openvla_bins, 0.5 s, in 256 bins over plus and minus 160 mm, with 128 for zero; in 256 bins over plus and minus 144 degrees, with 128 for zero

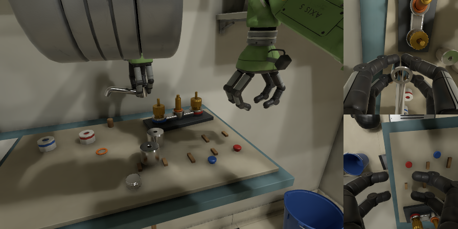R 201 -19 516, 3 91 40, -97 12 -21, 35, tips 19 -26 131, 18 25 131, -18 24 130, -18 -25 131. L -98 -78 680, 3 91 41, 41 36 -84, 2, tips 20 8 143, 18 -10 144, -18 -11 145, -18 15 145. Base. Camera 336, -3 -91 -41

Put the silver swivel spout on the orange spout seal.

128 128 128 128 128 128 71 128 128 128 128 128 128 128 128 128 128 128 128 184 113 128 129 167 145 0 128 128 128 128 128 128 128 128 128 128 128 128 128 128 128
